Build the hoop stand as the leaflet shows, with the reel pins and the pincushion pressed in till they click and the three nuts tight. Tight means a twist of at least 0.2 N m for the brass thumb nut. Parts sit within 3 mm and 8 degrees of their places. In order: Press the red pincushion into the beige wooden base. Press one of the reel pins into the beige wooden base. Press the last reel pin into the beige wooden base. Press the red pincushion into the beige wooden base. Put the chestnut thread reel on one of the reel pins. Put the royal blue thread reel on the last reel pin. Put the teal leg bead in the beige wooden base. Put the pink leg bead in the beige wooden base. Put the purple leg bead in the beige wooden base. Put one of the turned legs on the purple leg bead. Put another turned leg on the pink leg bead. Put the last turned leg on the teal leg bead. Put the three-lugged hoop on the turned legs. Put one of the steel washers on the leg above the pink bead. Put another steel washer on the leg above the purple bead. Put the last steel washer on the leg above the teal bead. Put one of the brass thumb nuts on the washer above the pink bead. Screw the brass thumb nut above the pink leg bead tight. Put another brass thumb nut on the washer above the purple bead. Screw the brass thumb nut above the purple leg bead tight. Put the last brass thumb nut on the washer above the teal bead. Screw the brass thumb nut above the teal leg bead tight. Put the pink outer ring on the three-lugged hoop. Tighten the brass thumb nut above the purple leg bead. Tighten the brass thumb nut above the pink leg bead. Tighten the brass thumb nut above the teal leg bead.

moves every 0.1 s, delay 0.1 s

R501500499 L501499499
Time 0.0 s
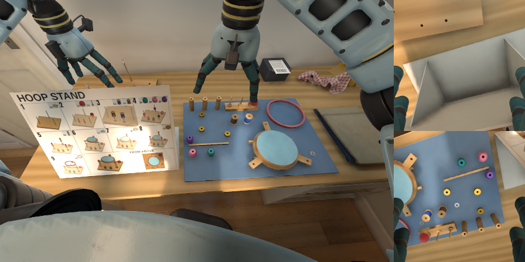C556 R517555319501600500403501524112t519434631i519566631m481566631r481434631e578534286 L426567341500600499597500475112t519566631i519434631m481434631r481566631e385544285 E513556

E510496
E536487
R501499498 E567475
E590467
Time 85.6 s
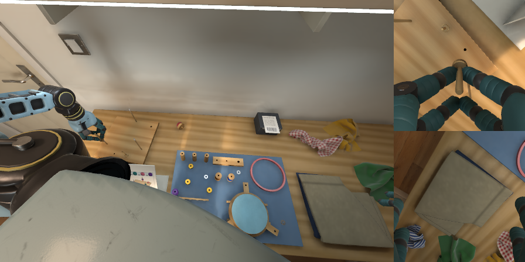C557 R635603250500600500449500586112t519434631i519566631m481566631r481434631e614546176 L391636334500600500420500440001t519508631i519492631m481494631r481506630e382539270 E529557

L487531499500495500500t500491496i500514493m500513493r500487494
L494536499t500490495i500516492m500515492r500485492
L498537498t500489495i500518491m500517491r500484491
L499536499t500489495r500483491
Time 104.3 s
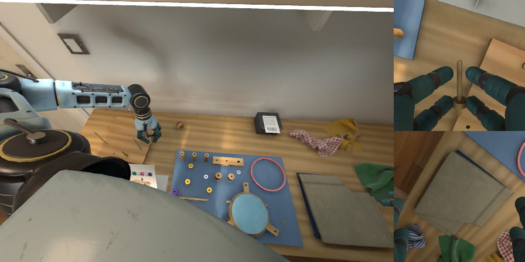C557 R635603250500600500449500586112t519434631i519566631m481566631r481434631e614546176 L448643335497599484401495487012t519514631i519486631m481486632r481514631e395551305 E529557

L504496510498523500500
L505496510498522500500e510502512
L505497510498522500500
L505497510497522500500
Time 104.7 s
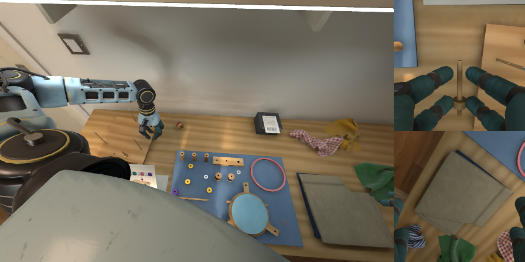C557 R635603250500600500449500586112t519434631i519566631m481566631r481434631e614546176 L449642339493598482401495515012t519514631i519486631m481486631r481515631e398553309 E529557

L504496510497523499500m500505497r500494497
L504496510497523499500
L504496511497522499500
L504497511497522500500r500494498
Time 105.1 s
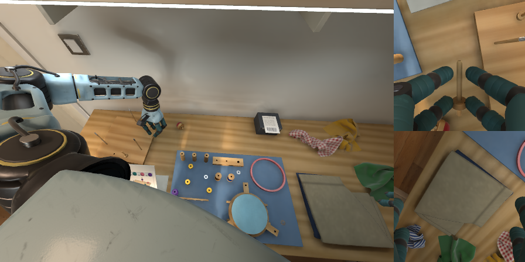C557 R635603250500600500449500586112t519434631i519566631m481566631r481434631e614546175 L451641343488597481410497543012t519514631i519486631m481486631r481514631e401555312 E529557

L504497510498521501500
L503498510498520502500
L502500510499518504500
L500502509500517507500r500494499
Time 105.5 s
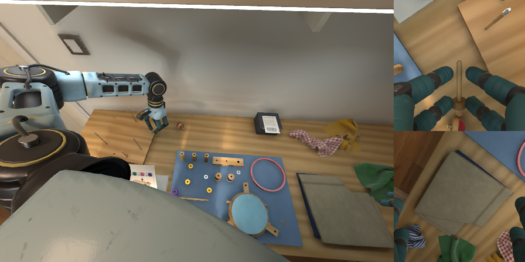C557 R635603250500600500449500586112t519434631i519566631m481566631r481434631e614546175 L453640347482597481424498565012t519514631i519486631m481486631r481514631e405556316 E529557

L498505508501515510500m500506499
L497506507502513513500e519504514
L495507507503511515500
L494507508503511516500
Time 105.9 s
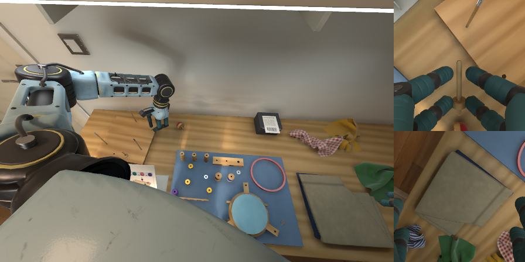C557 R635603250500600500449500586112t519434631i519566631m481566631r481434631e614545175 L452642351467593487438489577012t519514631i519486631m481486631r481514631e411558320 E529557

L493507508503511516500
L493508508503512516500
L493508507503512515500r500494498
L494508507502513515500m500506498
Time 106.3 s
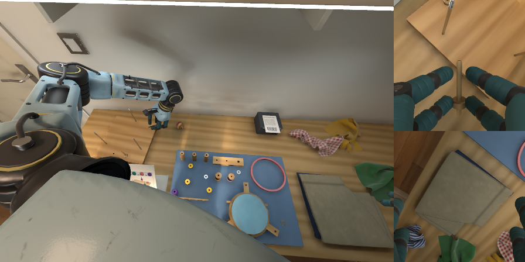C557 R635602250500600500449500586112t519434631i519566631m481566631r481434631e614546175 L449644354448585496453475585012t519514631i519486631m481486631r481514631e418560324 E529557

L494508507502513515500
L493508507502513515500
L493508506502513514500
L492508505501514514500
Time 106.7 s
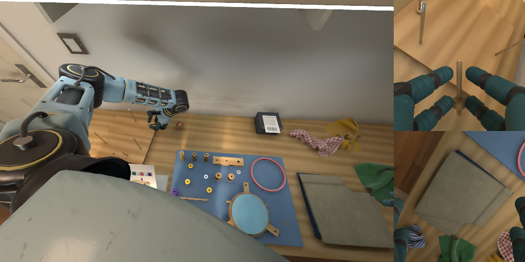C557 R635602250500600500449500586112t519434631i519566631m481566631r481434631e614546175 L446646357433574507472466590012t519514631i519486631m481486631r481514631e425563326 E529557

L491509505501514514500
L492508506501515514500m500502499r500498499
L493508507501515513500m500497501r500503501
L493509507501515513500m500496501r500505501
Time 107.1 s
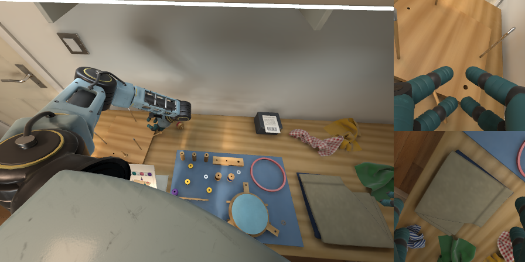C557 R635602250500600500449500586112t519434631i519566631m481566631r481434631e614546175 L444649360424561521495462592012t519514631i519486631m481491630r481509630e430566327 E529557

L493509506500515513500m500496501r500504501
L493509506500515513500
L492508506500515512500
L492508507499515512500
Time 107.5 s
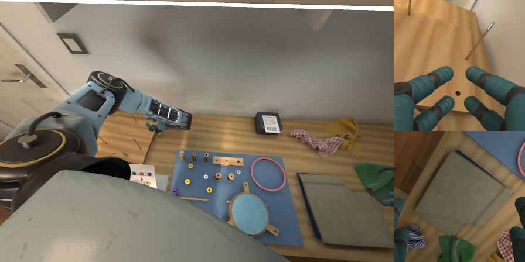C557 R635602250500600500449500586112t519434631i519566631m481566631r481434631e614546175 L441652363420548535518463591012t519514631i519486631m481487631r481513631e435570327 E529557

L492508507499516512500
L491508506499516512500
L492508506498516511500
L491508506498516511500
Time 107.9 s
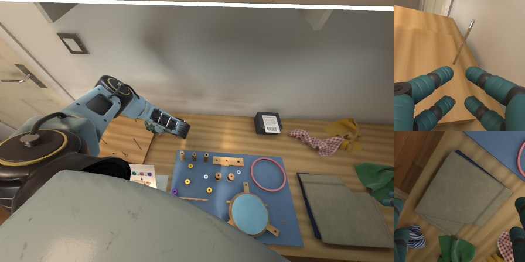C557 R635602250500600500449500586112t519434631i519566631m481566631r481434631e614546175 L439655366422536550541469586012t519514631i519486631m481486631r481514631e438573327 E529557

L492508506498516511500e499511493
L492508507497517511500e496512492
L491508507497517511500e493512491
L490509507497517511500e491511492
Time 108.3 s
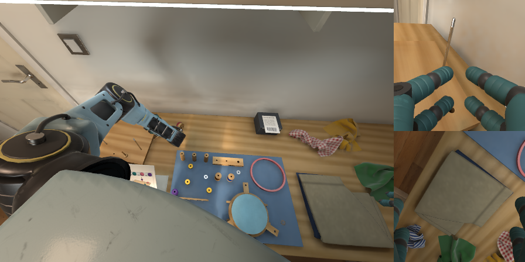C557 R635603250500600500449500586112t519434631i519566631m481566631r481434631e614546175 L436659369429528564561479576012t519514631i519486631m481486631r481514631e438577325 E529557

L490509506496517511500e490510492
L491509507496516511500e489509492
L492507508496515510500e489508492
L493507507497513508500e488507493
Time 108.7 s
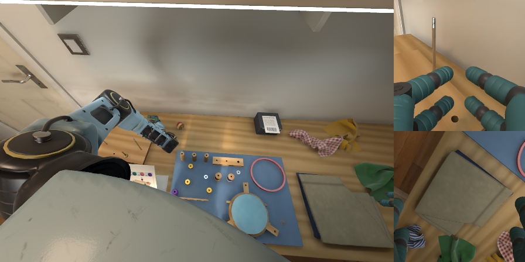C557 R635603250500600500449500586112t519434631i519566631m481566631r481434631e614546175 L434662373440521577577492563012t519514631i519486631m481486631r481514631e435581322 E529557

L494505505497511506500e489505494
L495503503498508505500e490503495
L497501502498506503500e493501496
hold
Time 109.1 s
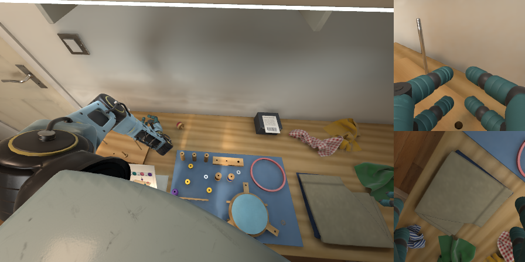C557 R635603250500600500449500586112t519434631i519566631m481566631r481434631e614546175 L433663375448520583585501553012t519514631i519486631m481486631r481514631e431583319 E529557

hold
L499500499
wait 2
L499496500t500502500i500498500m500498500r500502500
L499492500t500506500i500494500m500494500r500506500
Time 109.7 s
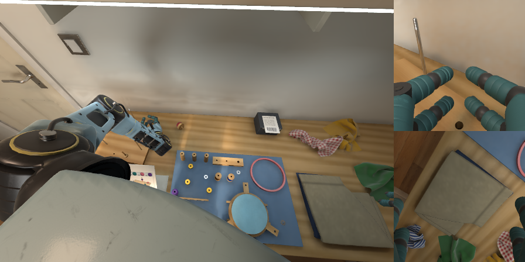C557 R635603250500600500449500586112t519434631i519566631m481566631r481434631e614546175 L432664375450520584586502551012t519514631i519486631m481486631r481514631e430583319 E529557

L499487500t500506500i500494500m500494500r500506500
L500483500t500505500i500495500m500495500r500505500
L501477499499498498500t500507500i500492500m500492500r500508500
L503475496498496497500t500505500i500495500m500494500r500506500
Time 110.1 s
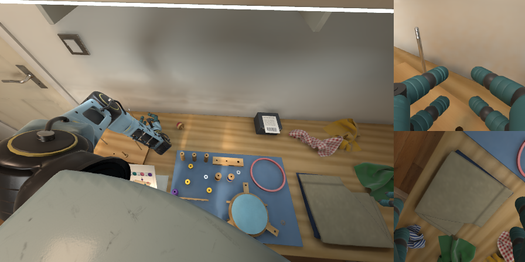C557 R635603250500600500449500586112t519434631i519566631m481566631r481434631e614546175 L432660375450520584586502551023t519520631i519480631m481481631r481519631e427580320 E529557

L504476494497494494500t500508500i500491500m500491500r500509500
L505479493496491492500t500505500i500495500m500495500r500505500
L506484493495489490500t500506500i500493500m500493500r500507500
L507488493493487488500t500505500i500495500m500495500r500505500
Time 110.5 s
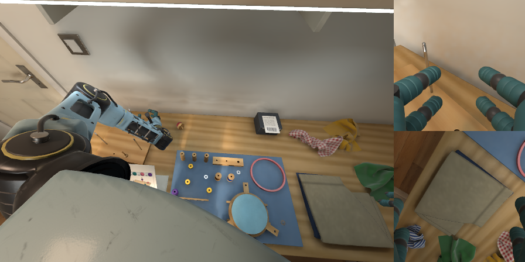C557 R635603250500600500449500586112t519434631i519566631m481566631r481434631e614546175 L434652373446527579582498557040t519528631i519472631m481472631r481528631e422573321 E529557

L507491492492486487500t500505500i500495500m500495500r500505500
L508492492492485486500t500505500i500495500m500495500r500505500
L508492492492485486500i500496500m500496500r500504500
L508491492492485486500t500504500i500495500m500495500r500505500
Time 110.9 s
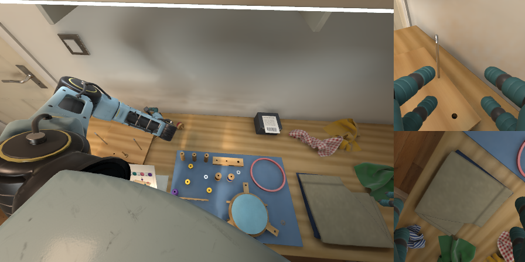C557 R635603250500600500449500586112t519434631i519566631m481566631r481434631e614546175 L436648370439543566571492570051t519534631i519467631m481467631r481533631e419569321 E529557

L507491492491485487500
L508492492491485486500t500504500i500495500m500495500r500505500
L508492493492485486500
L509491493492485486500t500504500i500495500m500495500r500505500
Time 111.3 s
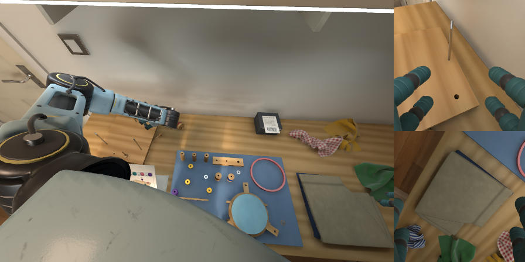C557 R635603250500600500449500586112t519434631i519566631m481566631r481434631e614546175 L439646367437560549555490583060t519538631i519462631m481462631r481538631e416565321 E529557

L509491492492485486500i500497500m500497500
L509491492491486486500t500504500i500496500m500496500r500504500
L508491491491486486500r500503500
L507492491491485486500t500504500i500496500m500496500r500504500
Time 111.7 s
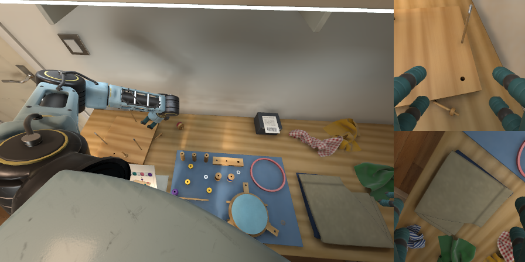C557 R635603250500600500449500586112t519434631i519566631m481566631r481434631e614546175 L443643364441575531537491593069t519543631i519458631m481458631r481543631e414563321 E529557

L507492491492485486500
L506493491493485486500t500504500i500496500m500496500r500504500
L505494491494486486500
L504495491495486485500t500503500i500496500m500496500r500503500
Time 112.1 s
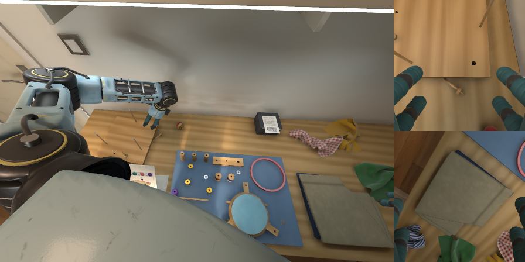C557 R635603250500600500449500586112t519434631i519566631m481566631r481434631e614546175 L446641361452587512518496598077t519547631i519454631m481454631r481546631e412560320 E529557

L503496492497487484500
L502497492499487484500t500502500i500497500m500497500r500503500
L501499493501487483500
L500499494501487483500t500502500i500498500m500498500r500503500
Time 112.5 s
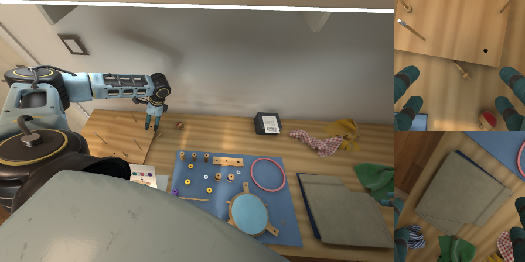C557 R635603250500600500449500586112t519434631i519566631m481566631r481434631e614546175 L448640357468595502501498600083t519550631i519450631m481450631r481549631e407558317 E529557

L500499494501487483500
L500500493501488484500t500502500i500498500m500498500r500502500
L501500494501489486500
L500500495501491489500
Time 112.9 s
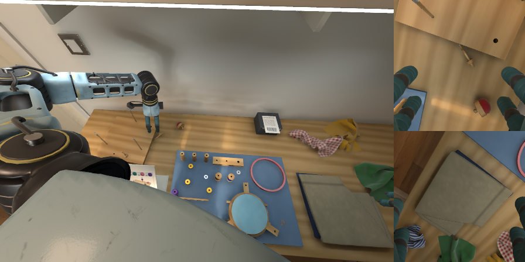C557 R635603250500600500449500586112t519434631i519566631m481566631r481434631e614546175 L449640355488599500484499599087t519552632i519449632m481449631r481552631e400554311 E529557

L500500496501493492500m500499500r500501500
L500499497501496494500
L500499498
hold
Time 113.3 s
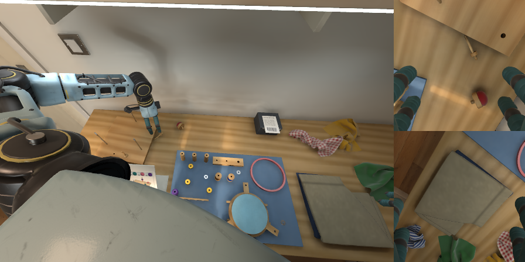C557 R635603250500600500449500586112t519434631i519566631m481566631r481434631e614546176 L449640354499600500475500597088t519552632i519448632m481447631r481553631e397552308 E529557

hold
Lt500501500
Lt500503500i500497500m500498500r500502500
Lt500507500i500493500m500493500r500507500
Lt500510500i500489500m500489500r500511500
Lt500510500i500489500m500489500r500511500
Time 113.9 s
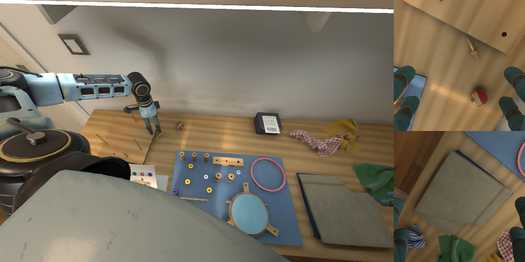C557 R635603250500600500449500586112t519434631i519566631m481566631r481434631e614546175 L449640354501600500475500597095t519556632i519445632m481445631r481555631e397552307 E529557

hold
hold
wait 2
L500502500500499500500i500501500m500501500r500499500
L500505502500497500500t500496501i500507502m500507502r500493502
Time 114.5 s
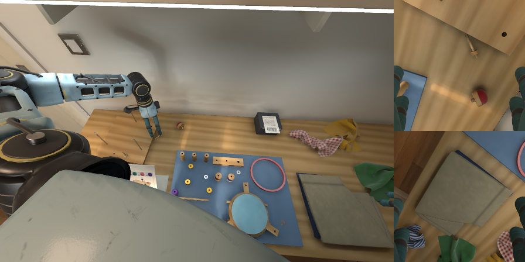C557 R635603250500600500449500586112t519434631i519566631m481566631r481434631e614546176 L449640354501600500475500597112t519566632i519434632m481434631r481566631e397552307 E529557

L500510504500495500500t500496500i500505500m500505500r500495500
L499514506500493500500t500490499i500509499m500509499r500491499
L499520508500491500500t500491499i500508499m500509499r500491499
L500524509500489500500t500490499i500509499m500510499r500490499
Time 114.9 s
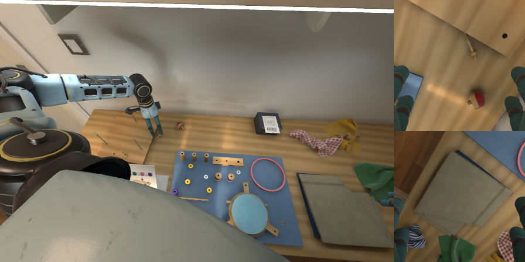C557 R635603250500600500449500586112t519434631i519566631m481566631r481434631e614546176 L449643356500600500470500595103t519560632i519440632m481440632r481560632e398554309 E529557

L500527510500487500500t500489500i500510500m500511500r500489500
L500528510501487500500t500488496i500510499m500511496r500489496
L500528510501487500500t500488489i500510493m500512490r500489490
L500527511501486500500t500483482i500511487m500516484r500485484e515511511
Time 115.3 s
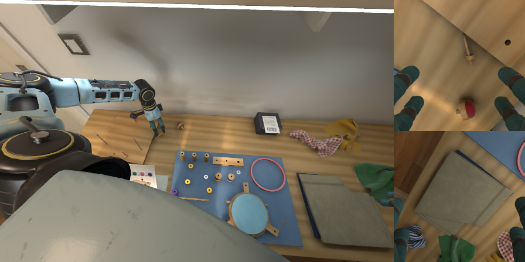C557 R635603250500600500449500586112t519434631i519566631m481566631r481434631e614546175 L450652359500600499456501590077t519545630i519452632m481454631r481546631e402558313 E529557

L500526511501486500500t500486485i500516483m500515484r500485484
L501526512501487500500t500490489i500514485m500511487r500488487
L501524510501489500500t500497496i500511489m500508491r500491491
L500520508501491500500t500498497i500509493m500507495r500493495
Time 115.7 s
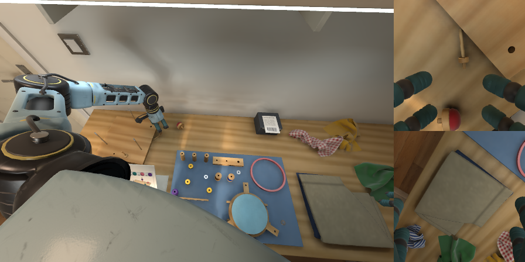C557 R635603250500600500449500586112t519434631i519566631m481566631r481434631e614546175 L450662364500600500441501581042t519527612i519469616m481471614r481529614e408563316 E529557

L500514505501494500500t500497498i500502497m500503498r500497498
L500509503501496500500t500496499i500503499m500503500r500497500
L500505501t500499499i500501499m500503499r500497499
Lt500498499i500504498m500506498r500494498
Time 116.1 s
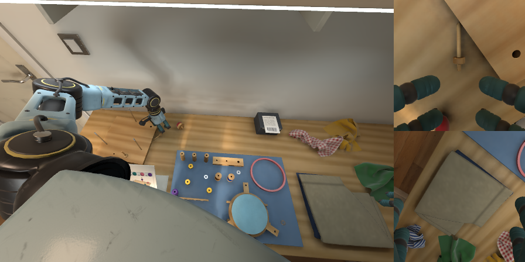C557 R635603250500600500449500586112t519434631i519566631m481566631r481434631e614546175 L450668366501600500434500575032t519524609i519476610m481477609r481523609e412566318 E529557

Lt500499500i500502500m500501500r500499500
Li500501500m500499500r500501500
hold
L499500499m500500501r500500501
L501505499t500499500i500501500
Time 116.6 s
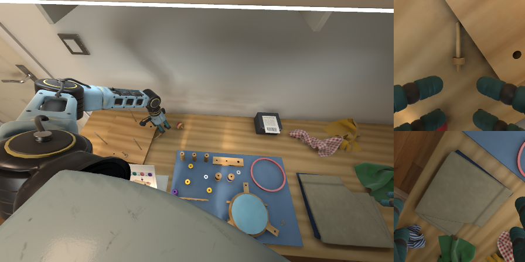C557 R635603250500600500449500586112t519434631i519566631m481566631r481434631e614546175 L450669366500600501434500575028t519522609i519478609m481479609r481521609e412567318 E529557

L502512500m500500501
L504516501t500498499i500503498m500503498r500497498
L503517503t500497500i500502500m500502500r500498500
L503517502500500500500t500499500i500502500m500503499r500497499
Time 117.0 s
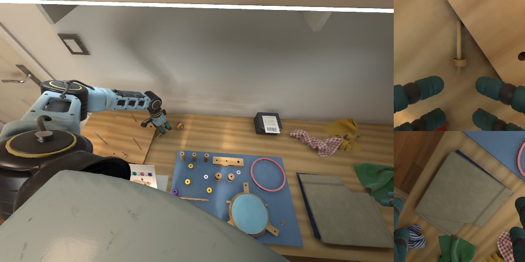C557 R635603250500600500449500586112t519434631i519566631m481566631r481434631e614546175 L451673367500600500434500575025t519521609i519479609m481480609r481520609e414569319 E529557

L503517502t500498501i500502501m500502501r500499501
L504516502t500499499i500502499m500502499r500498499
L505515502t500497500i500502500m500501500r500499500
L504516501t500499499i500502499m500502499r500497499
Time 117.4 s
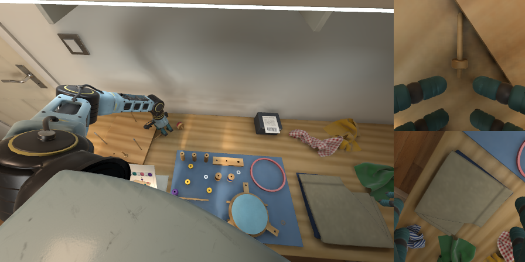C557 R635603250500600500449500586112t519434631i519566631m481566631r481434631e614546175 L452679368501600500434500575021t519519609i519482609m481482609r481518609e419573319 E529557

L503516501t500500501i500499501m500500501r500500501
L501511501t500499499i500502499m500503499r500498499
Lt500501501i500499501m500500501r500501501
Lt500499499i500502499m500502499r500498499
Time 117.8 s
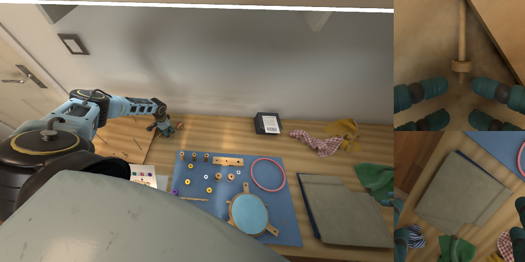C557 R635603250500600500449500586112t519434631i519566631m481566631r481434631e614546175 L453685368500600500434500575018t519517609i519483608m481484609r481516609e424577320 E529557

L499500499t500499501i500500501m500499501r500501501
hold
Lr500501501
L500501500
L499502500
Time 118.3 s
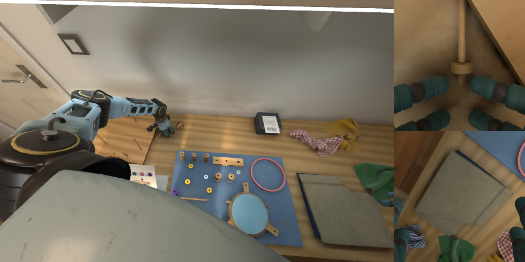C557 R635603250500600500449500586112t519434631i519566631m481566631r481434631e614546175 L453685368500600500434500575017t519516609i519483609m481484609r481517609e424578320 E529557

L499503501
L499503500
L499502500
hold
